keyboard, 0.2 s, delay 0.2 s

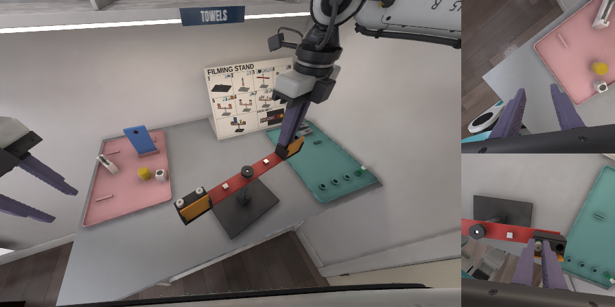R 145 270 297, 0 100 0, 82 0 57, 13. L -352 298 133, 0 100 0, 14 0 99, 45. Base. Head -3 48. Camera 1355, 0 74 67, 100 0 0

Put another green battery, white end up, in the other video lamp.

R> f1 x4
